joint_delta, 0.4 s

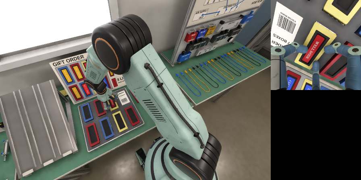R joints -23 36 105 -14 37 -54, 426 164 847, -4 -12 -99, 2 99 -12, 44, tips 0 -30 133, 26 15 132, -26 15 132. Torso joints 278. Base. Head -28 56. Camera 35 176 1516, 49 -26 -83, -47 -88 0

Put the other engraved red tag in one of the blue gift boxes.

R504474501508525486501t500500500i500500501m500500500
